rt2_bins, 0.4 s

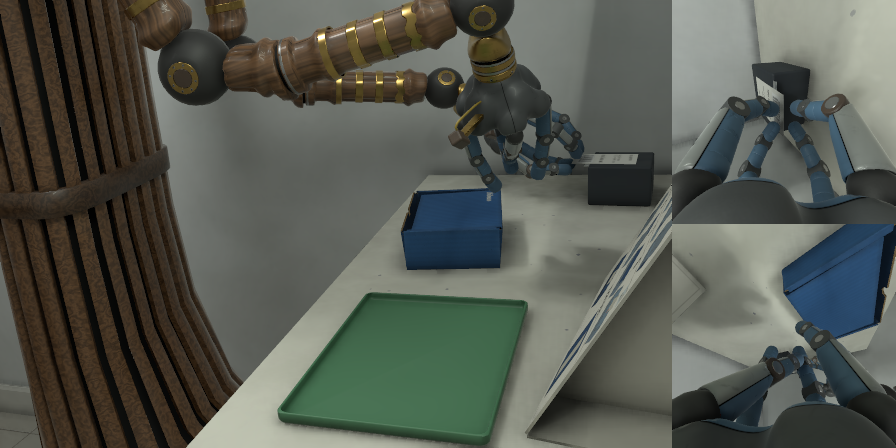R 681 2 946, 8 42 -90, -37 85 36, 0, tips 0 27 161, 32 5 189, -1 35 190, -32 4 189. L 736 369 878, 86 -6 -50, -40 -69 -61, 29, tips 0 26 178, 23 0 178, 0 -23 178, -23 0 178. Base. Camera 837 -1153 1254, -35 89 -30, 94 34 -9

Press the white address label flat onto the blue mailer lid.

0 128 128 128 128 128 128 255 128 128 128 128 128 128 128 128 128 128 128 128 138 127 129 128 128 128 230 128 123 128 122 128 128 128 133 128 133 128 128 128 128 128
